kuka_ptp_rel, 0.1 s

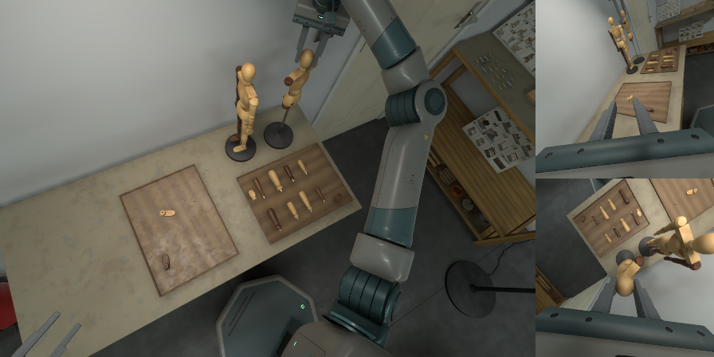R joints 141 68 -121 63 -83 114 -118, 502 -708 449, 0 -1 -100, 95 32 -1, 38. L joints 53 51 -34 109 -68 67 -55, 593 157 325, 14 -88 -45, -96 -1 -28, 38. Torso joints 740. Base. Camera 352 -104 1028, 7 -37 -93, -84 -53 14

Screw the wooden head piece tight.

R: PTP_REL {A1 0.50, A2 -0.02, A3 -0.88, A4 0.15, A5 0.15, A6 -0.27, A7 12.12}
R: GRIP(33.7)
L: PTP_REL {A1 -0.07, A2 0.01, A3 0.00, A4 0.02, A5 -0.02, A6 -0.04, A7 -0.04}
